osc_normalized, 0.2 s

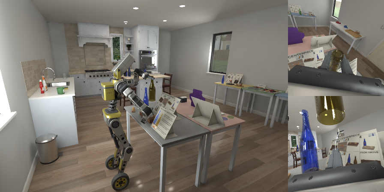R 428 -79 161, 75 52 40, 54 -84 8, 0. L 433 -88 522, 72 -60 -34, -64 -77 -1, 28. Base. Camera -366 -1578 777, 40 88 -26, 91 -42 0

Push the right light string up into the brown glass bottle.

[-0.003, 0.004, 0.015, 0.000, 0.000, 0.000, 1.00, 0.000, 0.000, 0.000, 0.000, 0.000, 0.000, 0.97, 0.000, 0.000, 0.000]
